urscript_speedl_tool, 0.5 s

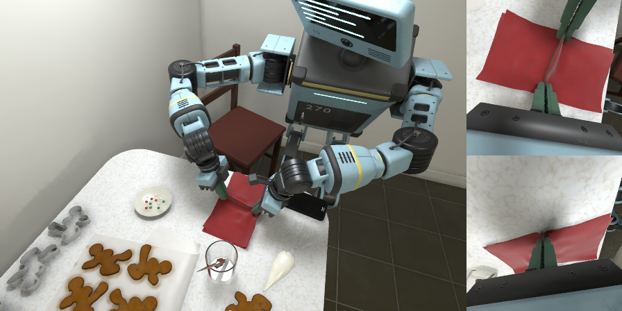R -7 697 520, 34 93 -16, 43 0 90, 3. L 97 697 469, -39 91 13, 32 0 95, 3. Camera 722, 2 70 71, 100 -4 0

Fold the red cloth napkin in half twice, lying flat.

speedl(in_tool([-0.020, -0.002, -0.050, 0.00, 0.00, -0.01]), a=5) # right
rq_move(248) # right
speedl(in_tool([0.022, 0.000, -0.050, 0.00, 0.00, 0.00]), a=5) # left
rq_move(247) # left
